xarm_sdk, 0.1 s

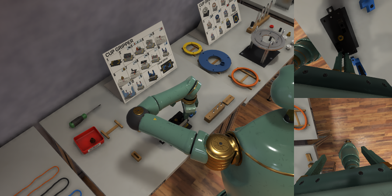R 329 -360 233, 0 0 -100, -77 -64 0, 110. L 409 210 98, 0 0 -100, 99 -14 0, 8. Base. Camera -324 598 1184, 62 -17 -76, -26 -97 0
right.set_servo_cartesian([329.4, -359.6, 232.8, 180.0, 0.2, -49.9])
right.set_gripper_position(850)
left.set_servo_cartesian([408.6, 209.8, 98.0, 179.9, -0.2, 82.1])
left.set_gripper_position(62)
base.move(0.0, 0.0, 0.0)

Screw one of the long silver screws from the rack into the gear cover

right.set_servo_cartesian([329.9, -359.6, 232.6, 179.9, 0.2, -49.9])
left.set_servo_cartesian([408.9, 209.8, 96.6, 180.0, -0.1, 55.6])
left.set_gripper_position(0)
base.move(-0.1, 0.0, 0.0)
